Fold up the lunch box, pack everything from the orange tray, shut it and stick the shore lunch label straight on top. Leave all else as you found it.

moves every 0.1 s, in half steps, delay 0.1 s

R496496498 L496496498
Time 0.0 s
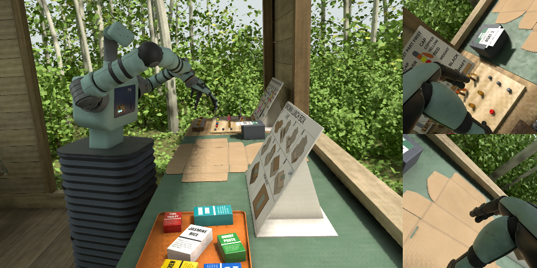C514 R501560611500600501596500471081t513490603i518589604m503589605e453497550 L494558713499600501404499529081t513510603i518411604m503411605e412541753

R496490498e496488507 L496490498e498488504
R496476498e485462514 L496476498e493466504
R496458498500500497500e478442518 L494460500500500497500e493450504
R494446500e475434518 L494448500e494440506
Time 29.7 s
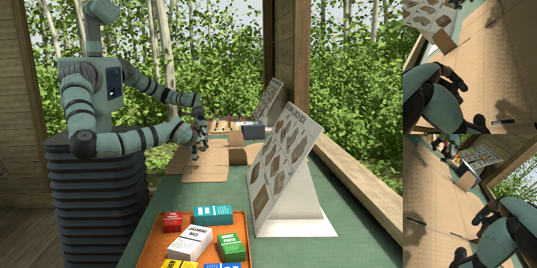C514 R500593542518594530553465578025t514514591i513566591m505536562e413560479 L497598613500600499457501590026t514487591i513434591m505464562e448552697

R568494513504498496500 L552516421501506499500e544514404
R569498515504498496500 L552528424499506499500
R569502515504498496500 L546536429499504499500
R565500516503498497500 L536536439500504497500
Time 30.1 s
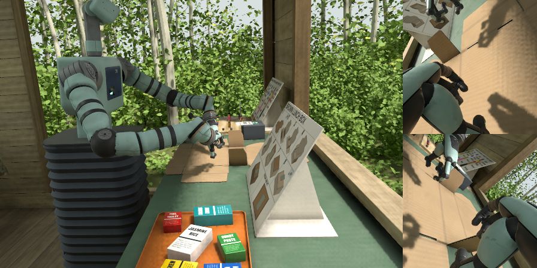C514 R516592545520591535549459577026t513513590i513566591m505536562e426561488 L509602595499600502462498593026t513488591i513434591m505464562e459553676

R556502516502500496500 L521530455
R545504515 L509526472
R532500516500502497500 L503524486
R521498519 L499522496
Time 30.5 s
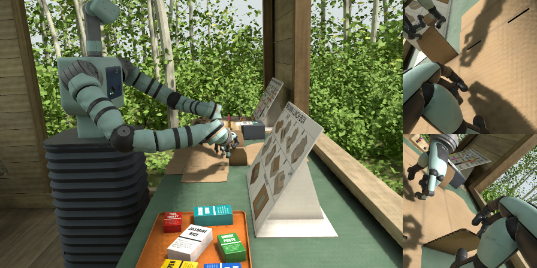C514 R530594548521590538547457577026t513513590i513566591m505536562e438560499 L515610584499600502464498593027t513488591i513434591m505464562e461555661

R514498523 L497522500i500499500
R509498530 L497528503
R510498543500500500500
R511502553497500503500 L499530501i500499502
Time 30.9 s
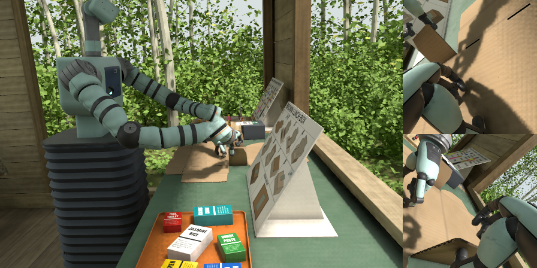C514 R533593555522590538547456576026t513513590i513566591m505536562e442559504 L515611584500600502463499593026t512487590i513434590m505464562e461555660

R511510558491500505500 L499528501499500501500
R510522554486500508500
R510534548481500512500 Li499498503
R510540537481500512500 L499530501t501501501
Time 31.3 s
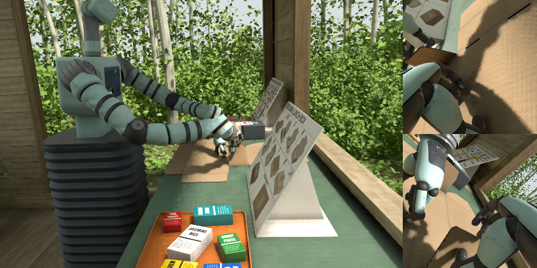C514 R534596565519593532549463579026t513513590i513566591m505536562e446558509 L515611583500600502463499593026t512487590i513434590m505464562e461555660

R509540521484500509500
R507538510487500507500 Lt502501501
R506532503491500505500 Li499497503
R503524500494500503500
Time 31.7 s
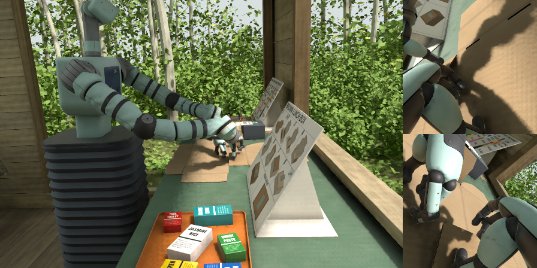C514 R535605571511597521551476583026t513513590i513566591m505536562e451556517 L515611583500600501463499593026t512488590i513434590m505464562e461556660

hold
Li499496503
R503506497t501499501
Lt503502501
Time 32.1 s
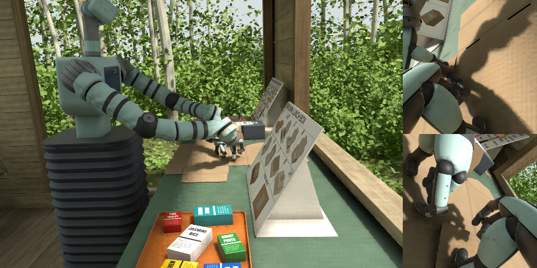C514 R535607571510598518551479584025t513514590i513566591m505536562e452556518 L515611583500600501463499593026t512488590i513434591m505464562e461556660

R503494500503500500500
R503466503509500497500 Li499495504
R501438499511502495500
R499426484t501499500
R495426469503502500500
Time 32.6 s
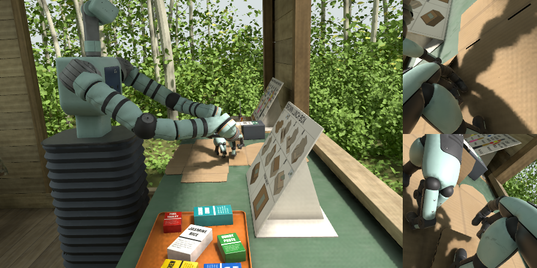C514 R535600571512597522551475582026t513513591i513566591m505536562e451556515 L515611583500600501464499593026t513488591i513435591m505464562e461556660

R493430452499504501500t500500499 Li499494504
R483444450497508503500 Li498493504
R467472468497514503500t499501500
R449496487499520501500
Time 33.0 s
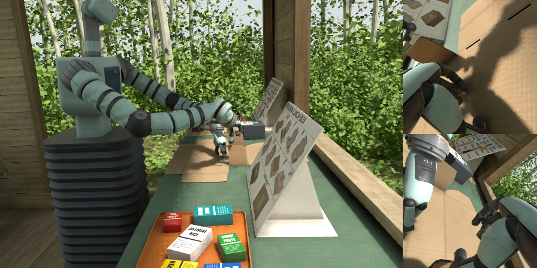C514 R531585562514597520556476580026t514512590i513566591m505536562e446551500 L515611583500600501464499593026t513488591i513435591m505464562e461556660

R434502500503526500500 Lt503501501i498492504
R419504505503530500500
R411504505503532500500 Li498491504
R411504505504534499500
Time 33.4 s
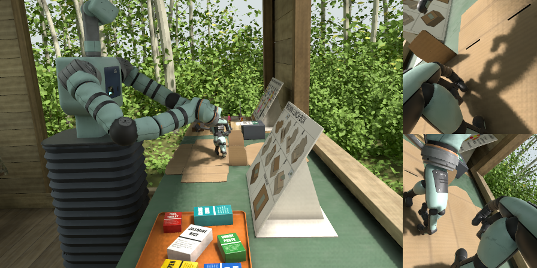C514 R517585561518597517569475568026t513513591i513566591m505536562e437555492 L515611583500600501464500593026t513488591i513435591m505464562e461556660

R418506503504534499500
R422508508503532497500 Lt504501501i498491504
R425514519503532497500 Li498490504
R428520529503534497500
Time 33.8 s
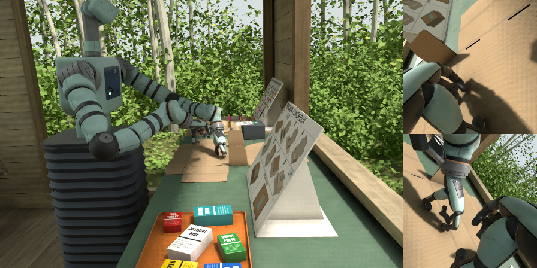C514 R498586562524596515583472548026t513513591i513566591m505536562e421566490 L515611583501600500464500593026t513488590i513435591m505464562e461556660

R432524539502534496500
R432528545500534494500 Lt504502501
R432532545500534494500 Li498490504
R435534542500532494500
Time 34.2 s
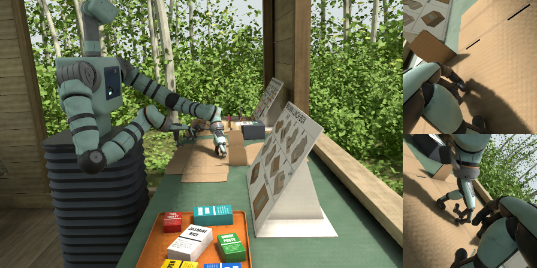C514 R482590570532594510591467525026t513513591i513566591m505536562e404581505 L515611583501600500464500593026t513487590i513434591m505464562e461556660

R441538534500532492500e423526562 Li498489504
R448542524500530489500
R459546514500526489500 Lt505503501
R469540508499518490500
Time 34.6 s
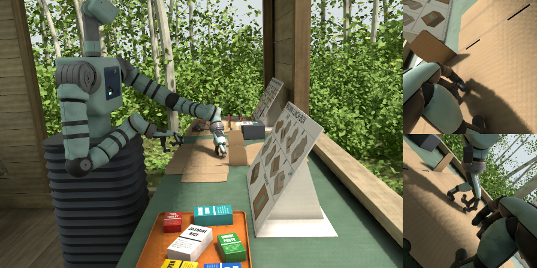C514 R467598577540592502592460502026t513513591i513566591m505536562e387588519 L515611583501600500464500593026t513487590i513434591m505464562e461556660

R486522502499508496500
hold
Li498488504
hold
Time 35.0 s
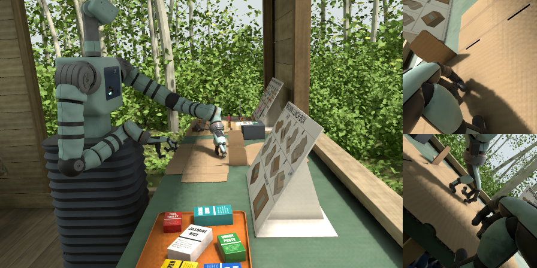C514 R463604578543590498590456495026t513513591i513566591m505536562e381588522 L515611583501600500464500593026t513487590i513434591m505464562e461556660

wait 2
R509500497 Lt505504501
R511502497
Li498487504
hold
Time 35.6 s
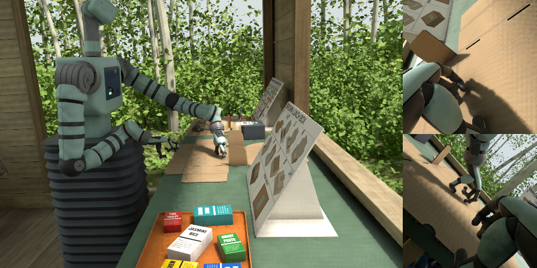C514 R464604578543590498590457495026t513513591i513566591m505536562e381588522 L515611583501600500464500593026t513487590i513434591m505464562e461556660

hold
R507520499501502501500 L499526501
R510540499501502504500 L500522500
R514534498 Li498487503
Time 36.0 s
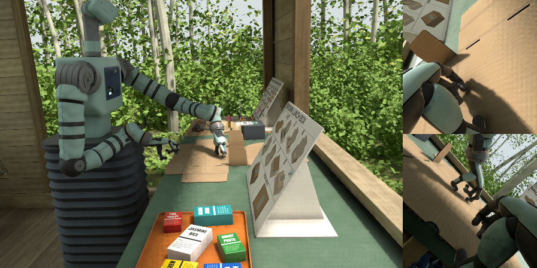C514 R464607578543590498590457494026t513513591i513566591m505536562e381588522 L515611583501600500464500593026t513487591i513434591m505464562e461556660

R516520496e514500495 L499522501t505504500i498487503
R517510498e518500496 Lt504504500
R520500498
R514490498
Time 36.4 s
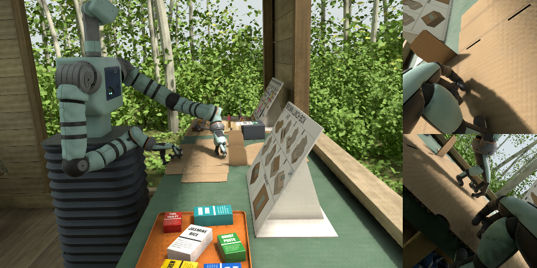C514 R467611578542591498591458494026t513513591i513566591m505536562e384588521 L515611583500600500464500593028t514488591i513432591m505464562e461556660

R509482497500500497500
R510476499500500494500 Li498489503
R514472498500500494500 Lt501502500i499494502
R520466498500500494500t500504498 Lt499497500i500502500m500500499
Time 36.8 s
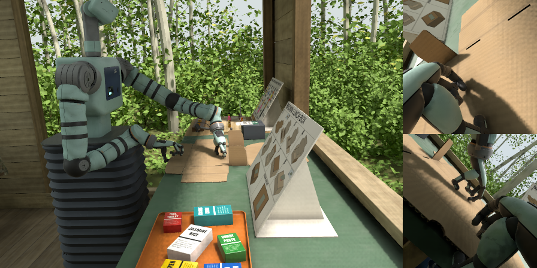C514 R469608578544590498590456494030t513509592i513566591m505536562e385588522 L515611583501600500464500593028t514488591i513432592m505464562e461556660

R523460498500500492500t500507497 Lt499494499i501507499m500500497
R523460498499500490500t500505497 Lt499491499i501509498
R521460496499500490500t500505497e520500501 Lt500492499m500500497
R514474498e516500499 Lt501496500i500503500m500500497
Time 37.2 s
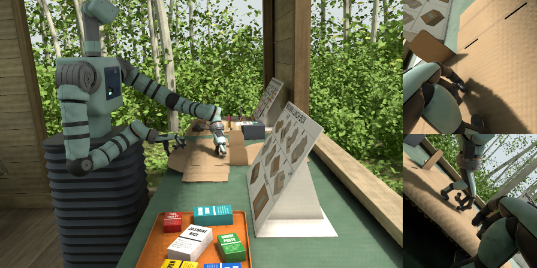C514 R473599578551586498586449495026t513513590i513566591m505536562e388588522 L515611584500600501463499593020t512484589i514439589m505464559e461556660

Rt501503498 Lt502498501i500499501
Lt501500501i499497501m500500497
Rt502501499 Lt501501501i499496502
Lt501502501
R506494500t502500499 Lt501503501i499496502m500500501
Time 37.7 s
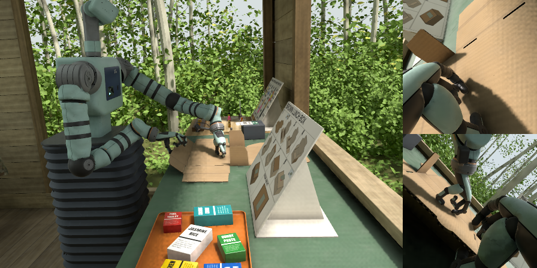C514 R474598577551586497586449495024t513515590i513566591m505536562e389588522 L515611584500600502463498593020t512484589i514439589m505463556e461556660

R518482499502500496500 Li499495502m500500502
R531468498500502492500 Lm500500503
R544464497500502492500 Lm500500503
R557470496500500497500t501500500
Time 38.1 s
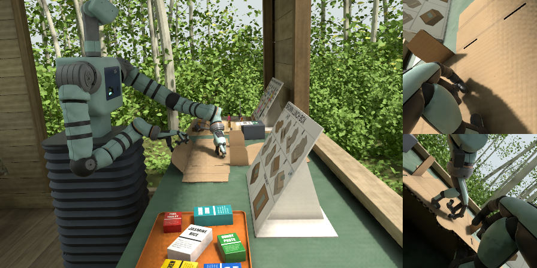C514 R477595577554584497584446494025t515514590i513566591m505536562e391588522 L515611583500600502464499593021t512485589i514438589m505464557e461556660

R567486495501500510500e555496514 Lm500500502
R572504495502500520500e560494520
R564518489504500527500t500500499e556492513
R551528482503500530500e555488497 Lm500500501
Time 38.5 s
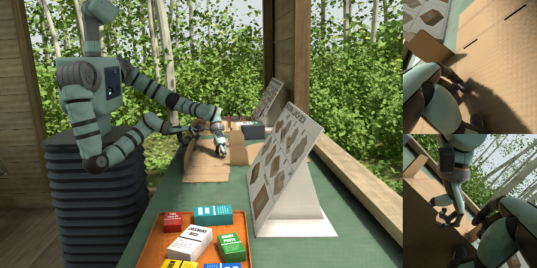C514 R490592576549587498587451494025t515514590i513566591m505536562e402588526 L515611583500600501464499593021t512485589i514438589m505464560e461556660

R540526478501500524500t500499500e543488490
R529520478501500516500t500499500e527492491
R517512486 Lt501503501
R507506493500500503500
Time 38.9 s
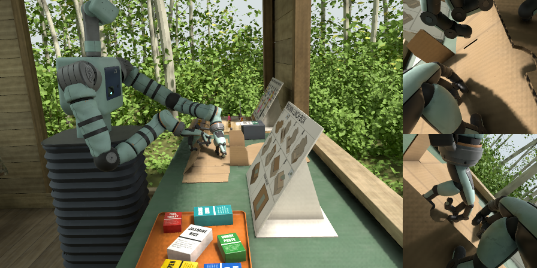C514 R497598573533594499594467493026t517513590i513566591m505536562e412585525 L515611583500600501464499593021t512485589i514438589m505464561e461556660

hold
hold
hold
Re531482460
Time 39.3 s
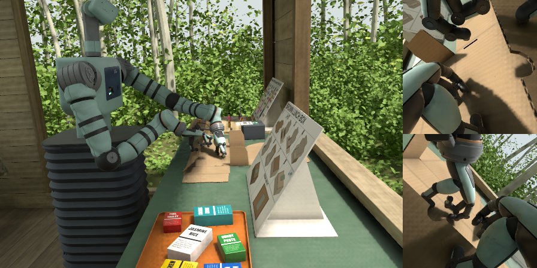C514 R498598573532595500595468493026t518513590i513566591m505536562e412585525 L515611583500600501464499593021t511485589i514438589m505464561e461556660

Rt498500500e564460428
R504504496e578446426
Re581436434
Re582428444
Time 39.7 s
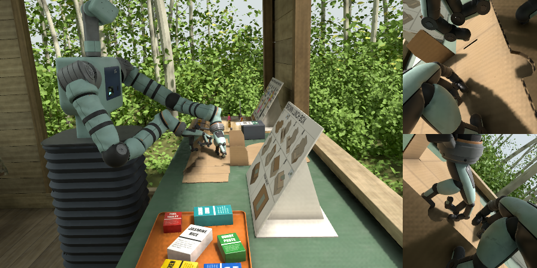C514 R498598573532595499594468493026t517513590i513566591m505536562e428575511 L515611583500600501464499593022t511485589i514438590m505464561e461556660

Re582420456
Re577416468
R504504493e551438482
Re520474492
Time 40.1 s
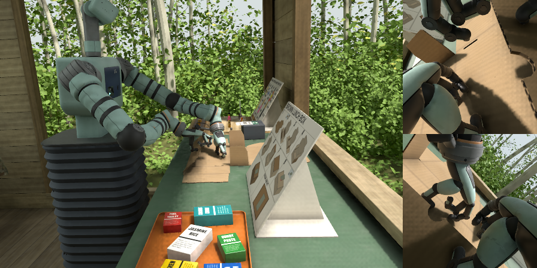C514 R498598573533595499594467493026t517512590i513566591m505536562e440562505 L515611583500600501464499593022t511485589i514438590m505464561e461556660

hold
hold
Rt498501500
R493498496499494501500
R470478495498484507500
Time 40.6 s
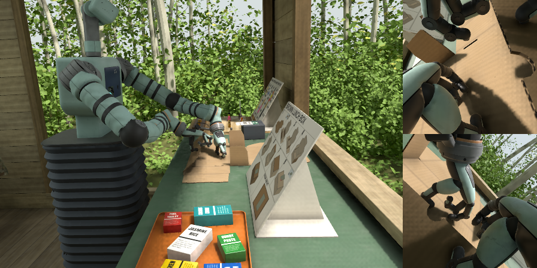C514 R498598572532595500595468493026t517512590i513566591m505536562e443559504 L515611583500600501464499593022t511485589i514438590m505464561e461556660

R451470492500474511500
R444484482500470514500e493458443
R447500470498468516500
R452506461497468517500
